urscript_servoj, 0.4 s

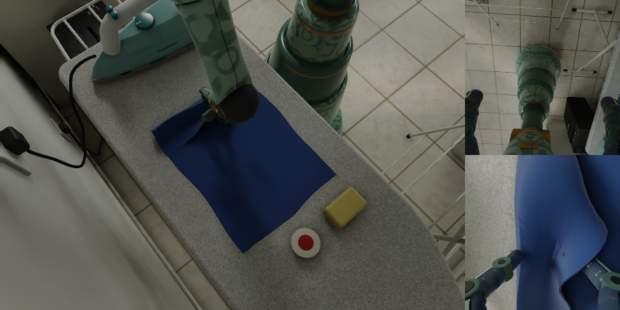R joints -9 102 -49 97 -78 60 172, 99 -466 911, -50 5 -87, 87 7 -49, 29, tips 0 -20 96, 0 20 97. L joints 110 14 -78 88 -72 106 -11, 357 -26 1234, 0 0 -100, 0 -100 0, 83, tips 0 50 96, 0 -49 97. Torso joints 476. Camera 383 -651 1533, -27 23 -94, 63 77 1
servoj([-0.1509, 1.7845, -0.8509, 1.6965, -1.3556, 1.0471, 3.0089]) # right
rq_move(167) # right
set_thumb([0.000, -0.020, 0.096]) # right
set_index([0.000, 0.020, 0.097]) # right
servoj([1.9194, 0.2367, -1.3582, 1.5432, -1.2650, 1.8542, -0.1873]) # left
rq_move(0) # left
set_thumb([0.000, 0.050, 0.096]) # left
set_index([0.000, -0.049, 0.097]) # left
set_torso([0.476])

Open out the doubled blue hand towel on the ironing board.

servoj([-0.5236, 1.9114, -0.6220, 1.7823, -1.2153, 0.8788, 3.0193]) # right
set_thumb([0.000, -0.019, 0.096]) # right
servoj([1.9198, 0.2368, -1.3581, 1.5438, -1.2647, 1.8543, -0.1865]) # left
